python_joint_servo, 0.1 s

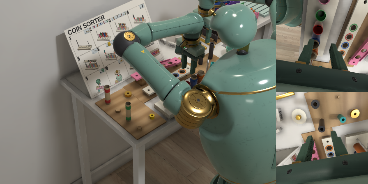R joints 122 48 -92 110 -116 117 113, 498 -215 140, 0 0 -100, -100 0 0, 40. L joints 127 11 -91 113 141 -102 43, 386 -14 139, 1 0 -100, 100 1 1, 36. Torso joints 184. Base. Camera -605 1068 1241, 59 -49 -64, -64 -77 0
right.servo_j([2.124, 0.842, -1.608, 1.924, -2.026, 2.045, 1.973])
right.gripper.move(0.040)
left.servo_j([2.214, 0.198, -1.594, 1.980, 2.460, -1.782, 0.753])
left.gripper.move(0.036)
torso.move(0.184)
base.move(0.000, 0.000, 0.000)

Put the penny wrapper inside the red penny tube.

left.servo_j([2.201, 0.284, -1.602, 1.982, 2.465, -1.817, 0.688])
